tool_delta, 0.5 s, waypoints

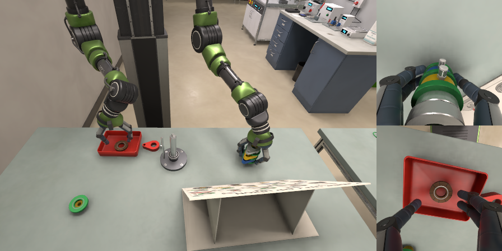R -272 578 491, 0 100 0, 95 0 30, 69, tips 0 -44 145, 12 43 146, -12 42 147. L 279 603 436, -6 100 -5, 74 1 -68, 49, tips 0 33 145, 12 -33 146, -12 -34 146. Base. Camera 1482, 3 70 71, 100 -4 0

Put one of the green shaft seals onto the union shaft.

R401439464512516434501t500500500i500500500m500500500 L500500499500500500485t500484496i500512498m500513497 B500500500
